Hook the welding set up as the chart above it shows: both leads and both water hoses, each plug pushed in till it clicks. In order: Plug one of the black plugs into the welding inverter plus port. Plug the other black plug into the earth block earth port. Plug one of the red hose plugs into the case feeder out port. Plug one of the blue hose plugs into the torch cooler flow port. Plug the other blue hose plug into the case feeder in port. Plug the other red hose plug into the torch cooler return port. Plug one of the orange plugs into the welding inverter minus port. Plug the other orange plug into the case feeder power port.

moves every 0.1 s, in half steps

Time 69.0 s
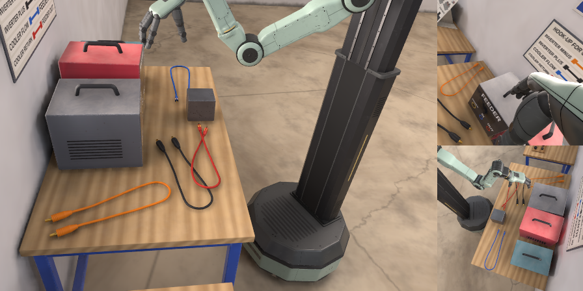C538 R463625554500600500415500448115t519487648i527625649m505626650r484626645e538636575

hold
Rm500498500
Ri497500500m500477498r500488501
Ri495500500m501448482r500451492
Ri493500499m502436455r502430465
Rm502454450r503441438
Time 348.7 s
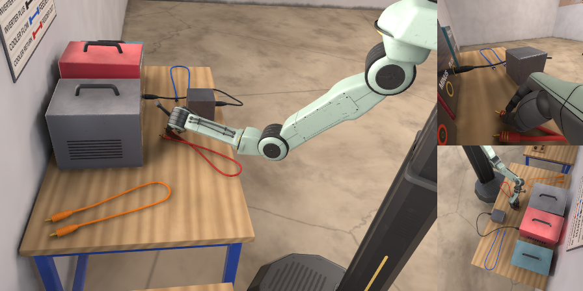C538 R467725563453582532558501581000t520549649i521571650m508553590r487548580e560678489

Rt501505498i501494499m500500497r500500497
Rm500499496r500500496
Ri501495499m500500496r500500496
R500500500499500498500
R498496501496500495500t500499500i500498500m501500500r500500501
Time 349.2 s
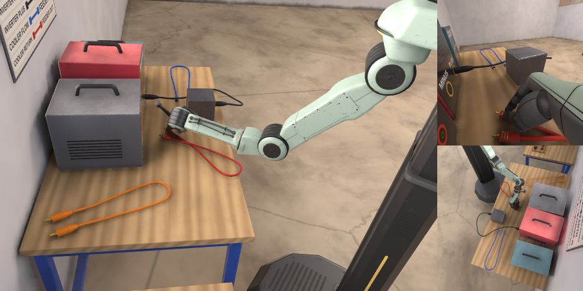C538 R467725563453582532558501581000t520551647i522567650m508553585r487548575e560678489

R497492503494500490500t499494501i499502500m500500503r500500503
R497486503488500484500t499488501i499507500m500499504r500500504
R495484504489500481500t500494501i500503501m500500503r500500503
R497484505489500481500t500494501i499504501m500500502
R497486505488500484500t500497500
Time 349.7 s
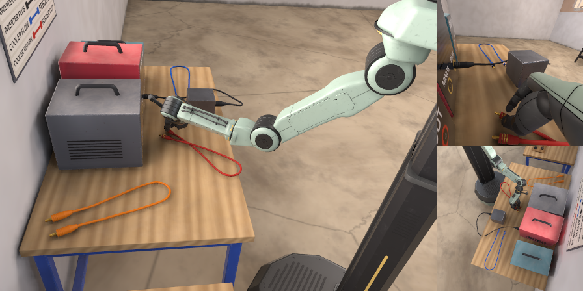C538 R466722563464590525558500581001t519542649i521572650m508552589r487548579e552671493

R498488504492500488500t500494500i499505500
R498494501495500491500t500492500i499508500
R498498501496500495500t500493500
hold
hold
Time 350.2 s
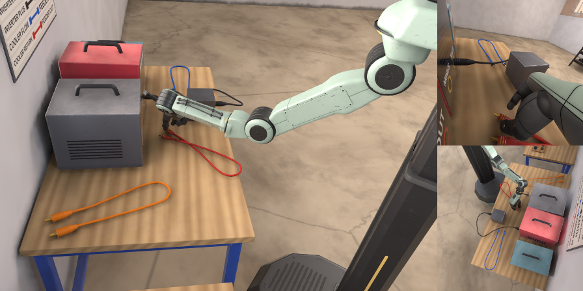C538 R466720564472594520558500581015t519532649i520580651m508552590r487548580e548666495

hold
Rt500499500i500502500
Rt500493501i499510501
Rt500478503i499525502
Rt500467501i499536499
Rt501466498i500533496
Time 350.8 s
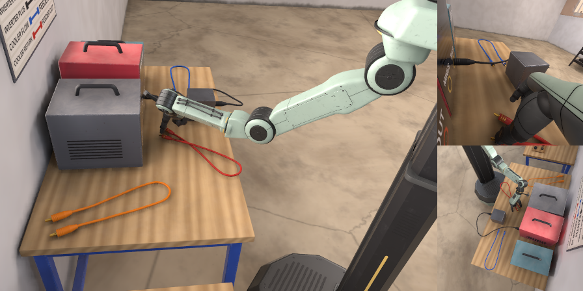C538 R466720564472594520558500581057t519506651i519611651m508552590r487548580e548666495

Rt501475496
Rt500487497
hold
hold
Ri500501500
Rt500505501i500494502
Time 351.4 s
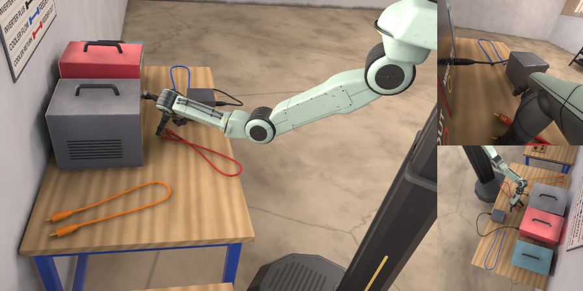C538 R466720564472594520558500581082t520487648i519625648m508552590r487548580e548666495

Rt500509501i500489502
Rt500511501i500486501
Rt500511500i500488500
Rt500510500i500490500
Rt500510500i500490497
